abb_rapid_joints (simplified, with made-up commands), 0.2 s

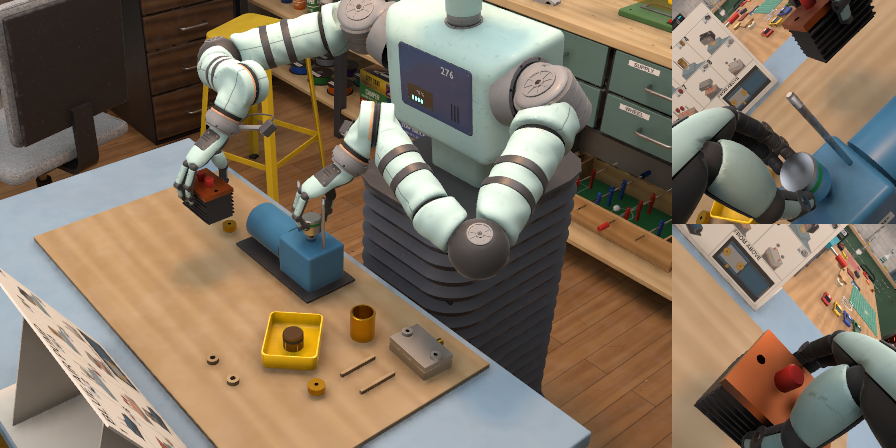R joints 65 52 -47 117 81 -112 104, 520 -143 966, 0 0 -100, 100 -1 0, 52, tips 13 6 105, 18 70 105, 4 71 105. L joints 65 34 -57 132 80 -129 133, 401 14 942, 0 -13 -99, -99 11 -2, 28, tips 13 -19 105, 18 -61 106, 3 -58 104. Torso joints 229. Base. Camera 1161 1010 1767, -53 -65 -55, -78 63 1
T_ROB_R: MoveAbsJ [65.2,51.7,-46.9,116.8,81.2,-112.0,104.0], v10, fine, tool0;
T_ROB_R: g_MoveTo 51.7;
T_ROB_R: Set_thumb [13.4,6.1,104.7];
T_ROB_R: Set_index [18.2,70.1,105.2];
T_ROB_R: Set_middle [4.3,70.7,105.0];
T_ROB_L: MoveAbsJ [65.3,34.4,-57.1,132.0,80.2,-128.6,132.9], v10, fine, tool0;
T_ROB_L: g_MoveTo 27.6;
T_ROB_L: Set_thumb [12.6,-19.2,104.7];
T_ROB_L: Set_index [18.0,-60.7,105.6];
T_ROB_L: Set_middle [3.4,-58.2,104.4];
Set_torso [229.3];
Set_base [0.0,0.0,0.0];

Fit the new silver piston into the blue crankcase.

T_ROB_R: MoveAbsJ [65.4,51.8,-46.8,116.8,81.6,-112.3,104.2], v10, fine, tool0;
T_ROB_R: g_MoveTo 36.8;
T_ROB_R: Set_thumb [16.0,45.4,94.5];
T_ROB_R: Set_index [17.1,45.3,99.4];
T_ROB_R: Set_middle [4.6,56.9,102.0];
T_ROB_L: MoveAbsJ [64.2,34.3,-57.4,131.9,78.3,-127.8,131.9], v30, fine, tool0;
T_ROB_L: g_MoveTo 12.3;
T_ROB_L: Set_thumb [13.7,-27.2,102.7];
T_ROB_L: Set_index [17.0,-53.7,103.6];
T_ROB_L: Set_middle [3.4,-57.2,104.5];
Set_base [0.0,-0.1,0.0];
